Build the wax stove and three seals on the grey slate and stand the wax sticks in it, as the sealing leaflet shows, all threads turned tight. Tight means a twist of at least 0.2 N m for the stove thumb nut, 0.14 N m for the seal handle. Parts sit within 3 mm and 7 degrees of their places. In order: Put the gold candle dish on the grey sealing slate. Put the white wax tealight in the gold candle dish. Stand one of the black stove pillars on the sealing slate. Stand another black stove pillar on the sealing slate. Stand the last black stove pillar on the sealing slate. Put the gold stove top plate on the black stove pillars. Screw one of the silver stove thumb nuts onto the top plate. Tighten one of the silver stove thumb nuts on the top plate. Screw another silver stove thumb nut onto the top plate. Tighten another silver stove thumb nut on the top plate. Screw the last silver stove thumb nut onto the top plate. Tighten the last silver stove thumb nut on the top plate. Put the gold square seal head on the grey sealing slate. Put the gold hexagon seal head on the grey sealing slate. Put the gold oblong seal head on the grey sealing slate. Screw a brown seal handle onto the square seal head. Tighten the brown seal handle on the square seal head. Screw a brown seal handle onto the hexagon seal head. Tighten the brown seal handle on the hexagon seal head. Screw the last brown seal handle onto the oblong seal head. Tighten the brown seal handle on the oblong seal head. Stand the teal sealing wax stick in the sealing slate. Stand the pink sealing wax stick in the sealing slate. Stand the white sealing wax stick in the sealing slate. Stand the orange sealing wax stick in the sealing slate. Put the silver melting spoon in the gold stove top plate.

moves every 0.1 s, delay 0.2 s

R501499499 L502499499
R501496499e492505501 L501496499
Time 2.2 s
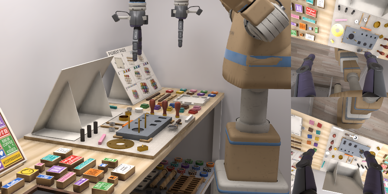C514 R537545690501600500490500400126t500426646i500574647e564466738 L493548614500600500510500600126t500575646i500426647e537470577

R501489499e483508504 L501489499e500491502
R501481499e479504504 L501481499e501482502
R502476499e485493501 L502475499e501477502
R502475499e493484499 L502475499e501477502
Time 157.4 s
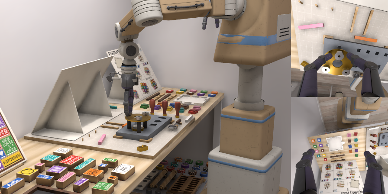C514 R580534765501600500444500417126t500426646i500574647e622461799 L485607642500600500486500599037t500527646i500473647e502511599

L501498500500440500500e499501502
L501498500500439500500
L502498501500439500500
L502499500500438500500
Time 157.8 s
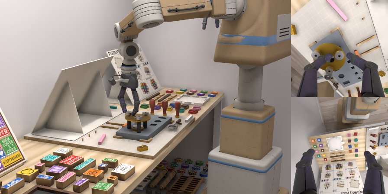C514 R580534765501600500444500417126t500426646i500574647e622461799 L484606642500600501416500554037t500527646i500473647e502511599

L502499500500439500500
L501498500500439500500
L501498500500439500500
L501499501500439500500e499500502
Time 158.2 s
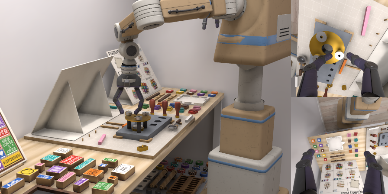C514 R580534765501600500444500417126t500426646i500574647e622461799 L485606642500600501402500480037t500527646i500473647e503513598

L502499501500438500500
L502498501500440500500
L502498500500440499500
L501498500500439500500
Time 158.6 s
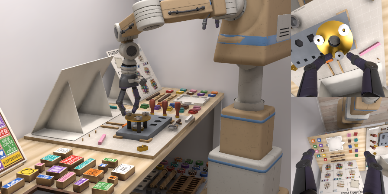C514 R580534765501600500444500417126t500426646i500574647e622461799 L485607642500600500461500408037t500527646i500473647e503514598

L501499500500439500500
L501499500500439500500
L501499500500439500500e499500502
L502499500500439500500
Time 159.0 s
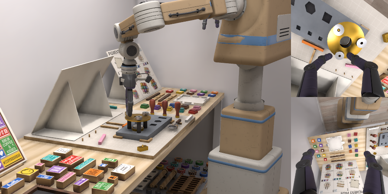C514 R580534765501600500444500417126t500426646i500574647e622461799 L485607642500600500535500406037t500527646i500473647e504516598

L502499500500440500500
L502499500500438500500
L501499500500442500500
L501499501500463500500
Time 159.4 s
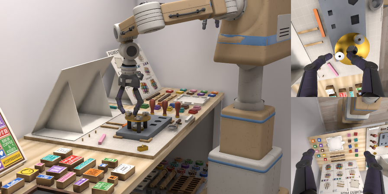C514 R580534765501600500444500417126t500426646i500574647e622461799 L485607642500600500597500476037t500527646i500473647e504517598

L501499501500485500500
L502498500
hold
Lt500496500i500505500
